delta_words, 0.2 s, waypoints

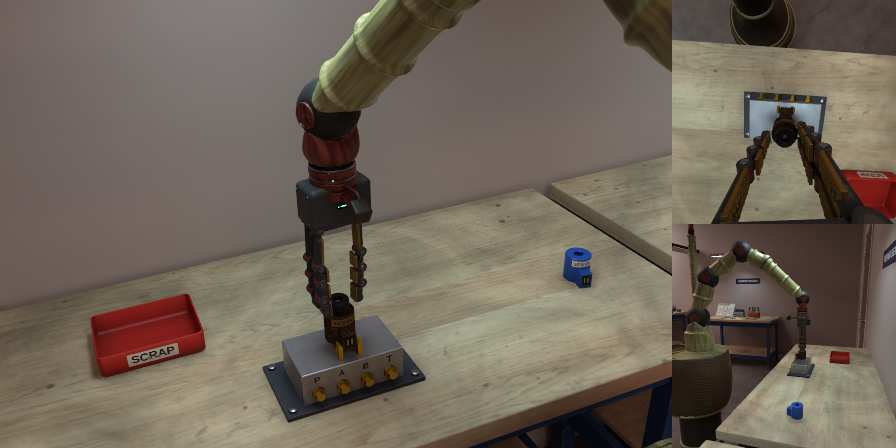R -26 567 876, 0 100 0, -89 -1 -46, 43. Camera 720, -2 46 89, 100 5 0

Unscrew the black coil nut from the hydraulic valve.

R right 0 cw 28
